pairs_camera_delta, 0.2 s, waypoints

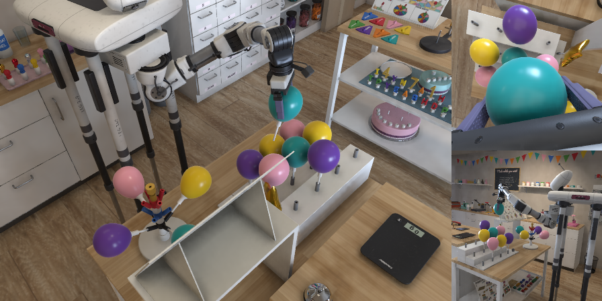R 188 -147 1214, 18 73 66, -34 67 -66, 106. Base. Camera 2004, -5 -71 -70

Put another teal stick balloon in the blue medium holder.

position x=-48 y=+33 z=+4 rotation rx=+0.3 ry=-2.8 rz=+4.3 grip=-5 | base forward=+0 left=+0 turn_left=+0.0
